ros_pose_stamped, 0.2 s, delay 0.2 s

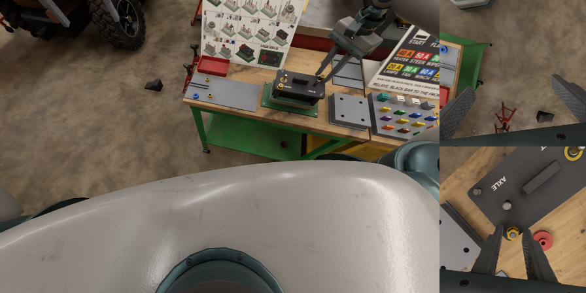R 501 -497 110, -1 0 -100, 95 33 -1, 32. L 657 267 294, 0 0 -100, 0 100 0, 128. Head -10 69. Camera 110 -11 551, 35 -6 -93, -17 -98 0
right_pose: {position: {x: 0.5010, y: -0.4968, z: 0.1099}, orientation: {x: -0.580, y: -0.815, z: 0.001, w: 0.003}}
right_gripper: {position: 0.0323}
left_pose: {position: {x: 0.6573, y: 0.2666, z: 0.2942}, orientation: {x: 0.000, y: -1.000, z: -0.001, w: 0.001}}
left_gripper: {position: 0.1280}
head: {pan: -0.176, tilt: 1.201}

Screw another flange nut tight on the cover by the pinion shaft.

right_pose: {position: {x: 0.5016, y: -0.4940, z: 0.1493}, orientation: {x: -0.580, y: -0.815, z: -0.001, w: 0.000}}
left_pose: {position: {x: 0.6571, y: 0.2669, z: 0.2942}, orientation: {x: 0.000, y: -1.000, z: -0.001, w: 0.001}}
